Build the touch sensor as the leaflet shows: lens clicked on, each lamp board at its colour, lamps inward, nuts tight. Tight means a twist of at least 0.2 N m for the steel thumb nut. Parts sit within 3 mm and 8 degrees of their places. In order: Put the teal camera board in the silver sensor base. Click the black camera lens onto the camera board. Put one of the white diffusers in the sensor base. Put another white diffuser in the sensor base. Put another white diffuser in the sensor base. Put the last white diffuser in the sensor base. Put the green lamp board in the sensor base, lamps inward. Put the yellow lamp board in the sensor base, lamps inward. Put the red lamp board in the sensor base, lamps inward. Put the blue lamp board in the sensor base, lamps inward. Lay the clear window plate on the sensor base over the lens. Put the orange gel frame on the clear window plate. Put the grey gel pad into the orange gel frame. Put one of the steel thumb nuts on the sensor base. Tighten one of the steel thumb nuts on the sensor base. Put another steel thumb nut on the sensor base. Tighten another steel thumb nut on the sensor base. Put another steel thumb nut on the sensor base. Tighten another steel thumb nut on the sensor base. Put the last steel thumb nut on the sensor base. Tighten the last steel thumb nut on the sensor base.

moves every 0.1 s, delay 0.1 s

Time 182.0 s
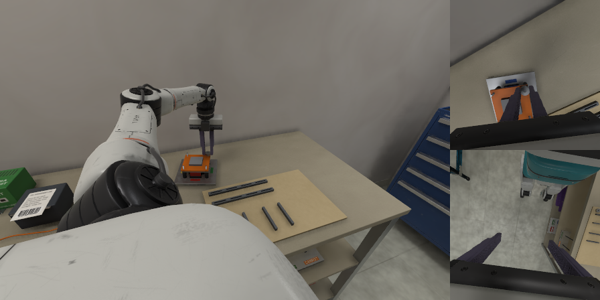C533 R581551230500600500466500594128e582503157 L483620426500600500599500487023e453542358 E570533

L501500501500555499500
L501500501500554500500
L501500501500554499500
L501499501500555499500
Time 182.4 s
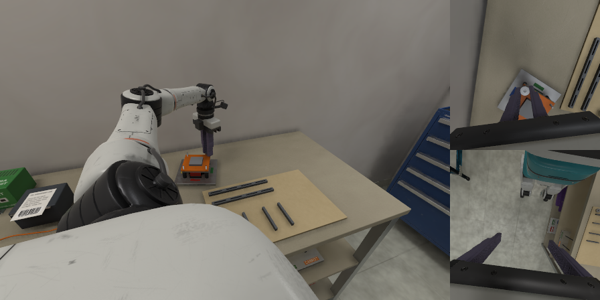C533 R581551230500600500466500594128e582503157 L483620426499600500557500418023e453543358 E570533

L501499501500555499500
L501499501500554500500
L501499500500554500500
L501499500500554499500
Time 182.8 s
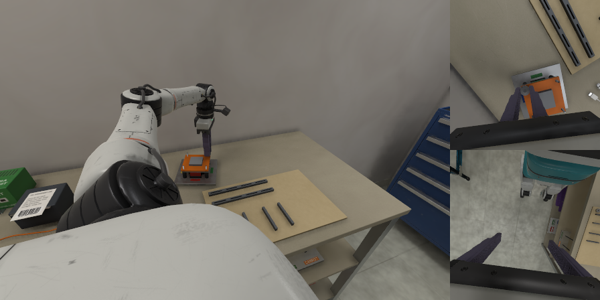C533 R581551230500600500466500594128e582503157 L483620426500600499477499403023e453542358 E570533

L501499500500555499500
L501499500500555500500
L501499500500554500500
L501499500500554499500
